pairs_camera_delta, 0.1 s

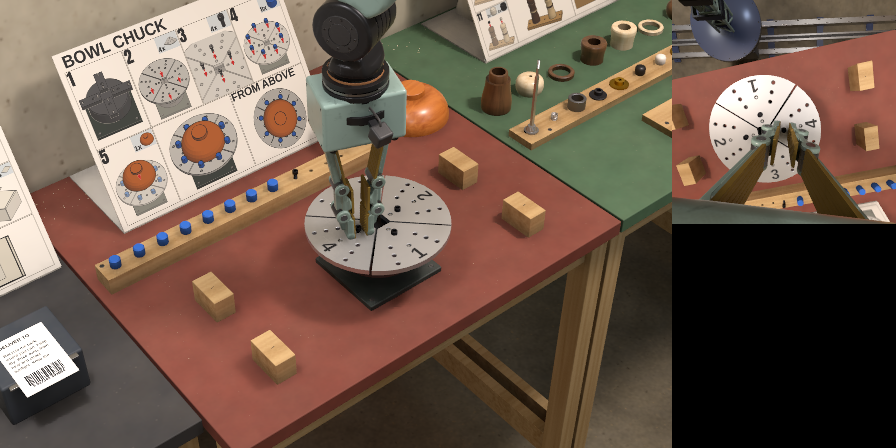R 32 -7 1648, 2 75 66, -95 22 -21, 16. Camera 1192, -3 -76 -65

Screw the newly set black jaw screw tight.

position x=+0 y=-1 z=+1 rotation rx=-0.6 ry=-15.5 rz=-14.1
